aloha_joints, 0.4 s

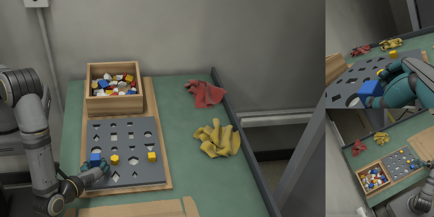R joints 51 56 -15 100 72 92 -86, 348 -183 64, 5 92 -40, 100 -4 3, 26, tips 12 21 104, 18 59 105, 3 59 105. Torso joints 505. Base. Camera 421 -851 897, 15 72 -67, 99 -16 5
[0.893, 0.975, -0.256, 1.748, 1.262, 1.597, -1.500, 0.33, 0.012, 0.021, 0.104, 0.018, 0.059, 0.105, 0.003, 0.059, 0.105, 0.505, 0.000, 0.000, 0.000]

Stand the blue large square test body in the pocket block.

[0.879, 0.977, -0.271, 1.754, 1.271, 1.596, -1.509, 0.14, 0.014, 0.031, 0.102, 0.017, 0.054, 0.104, 0.004, 0.055, 0.104, 0.505, 0.000, 0.000, 0.000]
